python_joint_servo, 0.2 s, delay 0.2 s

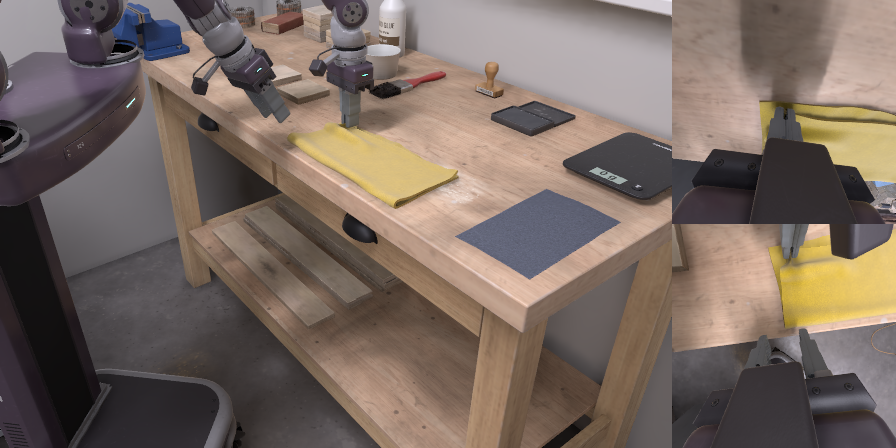R joints -61 32 30 82 -51 16 60, 353 242 233, 39 25 -89, 73 -68 12, 43. L joints 18 44 19 83 0 35 26, 489 331 184, 0 0 -100, 70 -71 0, 4. Torso joints 752. Camera 655 -856 703, -14 83 -54, 99 15 -2
right.servo_j([-1.068, 0.554, 0.532, 1.439, -0.894, 0.284, 1.041])
right.gripper.move(0.043)
left.servo_j([0.318, 0.763, 0.327, 1.446, 0.003, 0.604, 0.456])
left.gripper.move(0.004)
torso.move(0.752)

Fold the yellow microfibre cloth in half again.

right.servo_j([-1.068, 0.553, 0.533, 1.439, -0.894, 0.284, 1.042])
left.servo_j([0.329, 0.769, 0.330, 1.443, 0.005, 0.599, 0.443])
left.gripper.move(0.031)
